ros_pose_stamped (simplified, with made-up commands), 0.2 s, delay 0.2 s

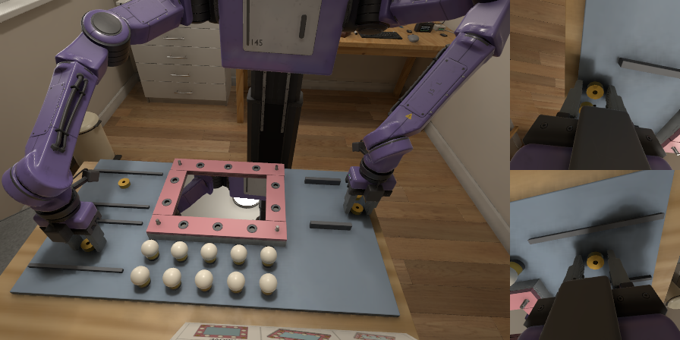R 644 -376 848, 0 0 -100, 6 -100 0, 44. L 459 246 849, 0 0 -100, 7 -100 0, 44. Base. Camera 920 18 1398, -71 -6 -70, -11 99 3
right_pose: {position: {x: 0.6436, y: -0.3759, z: 0.8479}, orientation: {x: 0.999, y: 0.032, z: 0.001, w: 0.002}}
right_gripper: {position: 0.0443}
left_pose: {position: {x: 0.4591, y: 0.2464, z: 0.8491}, orientation: {x: -0.999, y: -0.033, z: 0.000, w: 0.001}}
left_gripper: {position: 0.0443}
base: {forward: 0.0000, left: 0.0000, turn_left: 0.000}

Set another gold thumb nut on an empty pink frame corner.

right_pose: {position: {x: 0.6437, y: -0.3758, z: 0.8481}, orientation: {x: 0.999, y: 0.032, z: 0.002, w: 0.003}}
right_gripper: {position: 0.0203}
left_pose: {position: {x: 0.4591, y: 0.2463, z: 0.8489}, orientation: {x: -0.999, y: -0.033, z: -0.001, w: 0.001}}
left_gripper: {position: 0.0203}
base: {forward: 0.0001, left: 0.0000, turn_left: 0.000}
